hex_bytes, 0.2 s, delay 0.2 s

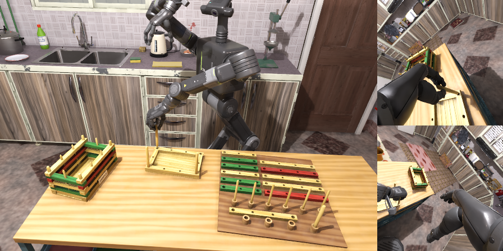R -125 304 1197, 0 100 0, -89 0 -46, 96, tips 15 -12 123, 21 106 124, 4 106 125, -13 107 122, -28 104 102. L -141 656 1007, -2 100 0, 100 2 5, 5, tips 15 -35 124, 24 -54 125, 6 -55 125, -10 -41 60, -21 -40 54. Base. Camera 806, 1 54 84, 100 -2 0

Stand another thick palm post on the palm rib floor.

7FC801800800800800000800800800800800800800800800800800800800800800803800811800800800FFF800800800800800800800800800800800800800800800800800800
